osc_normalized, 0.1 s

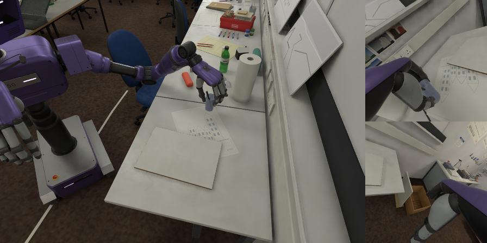R 661 52 320, 0 0 -100, 100 0 0, 168, tips 26 -18 216, 37 182 218, 7 183 219, -22 184 213, -49 181 180. L 690 963 114, 20 6 -98, -92 -33 -21, 56, tips 27 -36 218, 36 -118 219, 7 -118 219, -22 -113 213, -47 -151 192. Camera 1433 297 977, -58 36 -73, 53 85 0

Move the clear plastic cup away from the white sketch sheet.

[0.000, 0.000, 0.000, 0.000, 0.000, 0.000, -1.00, 0.000, 0.000, 0.000, 0.000, 0.000, 0.000, 0.000, 0.000, 0.000, 0.000, 0.000, 0.000, 0.000, 0.000, 0.000, 0.095, 0.099, 0.001, 0.002, -0.002, 0.022, 0.51, 0.000, 0.000, 0.000, 0.000, 0.000, 0.000, 0.000, 0.000, 0.000, 0.000, 0.000, 0.000, 0.000, 0.000, 0.000]
